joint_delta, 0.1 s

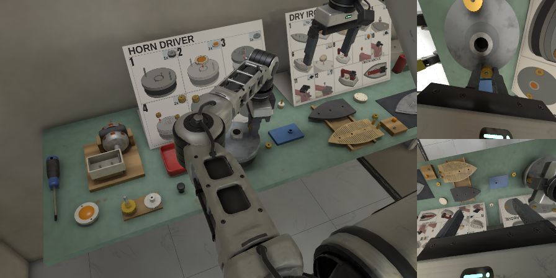R joints 96 37 -70 78 -90 114 -138, 506 -229 270, 0 0 -100, 0 100 0, 110. L joints 85 -1 -91 57 86 -87 -50, 514 -39 80, 0 0 -100, 95 -32 0, 24. Torso joints 378. Base. Camera 37 322 677, 61 -28 -74, -43 -90 -1

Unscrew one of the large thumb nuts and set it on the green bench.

R501499501500501501500500 L494504515505486492803488 B500500500
